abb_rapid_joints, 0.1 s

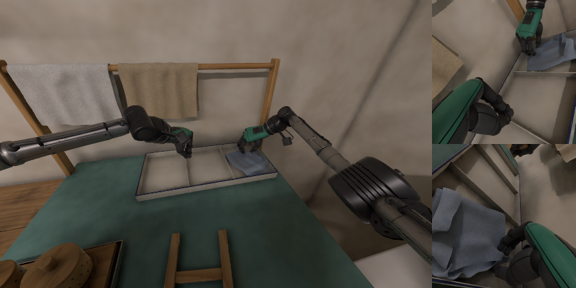R joints 78 22 -43 33 88 -75 -91, 698 -211 20, 28 5 -96, 11 99 9, 22, tips 15 29 125, 24 66 125, 6 66 126, -10 40 66, -22 39 59. L joints 98 42 -90 101 65 -49 36, 587 45 97, 15 -9 -99, -83 53 -17, 0, tips 14 -42 123, 23 -47 124, 6 -49 125, -10 -43 56, -22 -42 51. Torso joints 241. Base. Head -6 26. Camera 149 -9 423, 83 -9 -55, -10 -100 1
T_ROB_R: MoveAbsJ [78.2,22.3,-43.2,32.9,88.2,-75.1,-90.8], vmax, fine, tool0;
T_ROB_R: g_MoveTo 22.1;
T_ROB_R: Set_thumb [15.2,28.6,124.5];
T_ROB_R: Set_index [23.6,65.8,125.4];
T_ROB_R: Set_middle [6.1,65.5,125.7];
T_ROB_R: Set_ring [-9.9,40.1,66.1];
T_ROB_R: Set_little [-21.6,39.0,59.2];
T_ROB_L: MoveAbsJ [97.9,42.0,-90.1,100.7,64.8,-49.4,35.8], vmax, fine, tool0;
T_ROB_L: g_MoveTo 0.0;
T_ROB_L: Set_thumb [14.0,-42.2,123.4];
T_ROB_L: Set_index [22.9,-46.7,124.4];
T_ROB_L: Set_middle [6.1,-49.0,124.5];
T_ROB_L: Set_ring [-9.8,-43.1,56.1];
T_ROB_L: Set_little [-21.8,-42.1,50.7];
Set_torso [240.9];
Set_base [0.0,0.0,0.0];
Set_head [-5.6,25.8];

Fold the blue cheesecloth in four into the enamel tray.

T_ROB_R: MoveAbsJ [78.3,22.2,-43.2,32.8,88.2,-75.1,-90.9], vmax, fine, tool0;
T_ROB_R: g_MoveTo 17.4;
T_ROB_R: Set_thumb [15.2,32.7,124.5];
T_ROB_R: Set_index [23.6,61.8,125.4];
T_ROB_R: Set_middle [6.1,60.5,125.7];
T_ROB_R: Set_ring [-10.2,40.0,66.8];
T_ROB_R: Set_little [-21.2,39.5,59.0];
T_ROB_L: Set_thumb [15.9,-54.4,119.2];
T_ROB_L: Set_index [21.9,-43.7,122.4];
T_ROB_L: Set_middle [5.6,-44.0,121.7];
T_ROB_L: Set_ring [-9.9,-43.2,56.0];
T_ROB_L: Set_little [-21.4,-42.1,50.6];
Set_base [0.2,0.0,0.0];
